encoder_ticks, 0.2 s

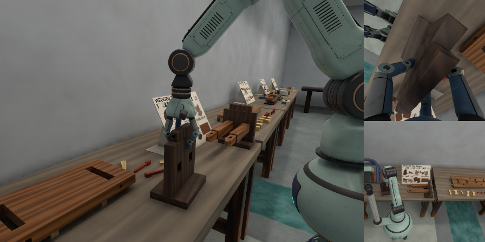R joints -21 22 112 -4 39 17, 413 160 165, 0 0 -100, 99 12 0, 20, tips 0 -29 147, 7 10 141, -6 11 141. Torso joints 286. Base. Camera 82 691 399, 51 -83 -25, -85 -53 4
1812,2304,3317,2000,2495,2240,20,0,-29,147,7,10,141,-6,11,141,286,0,0,2048

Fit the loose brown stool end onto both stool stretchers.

1811,2274,3316,2002,2524,2238,5,0,5,129,0,-11,131,0,-10,131,286,0,0,2048
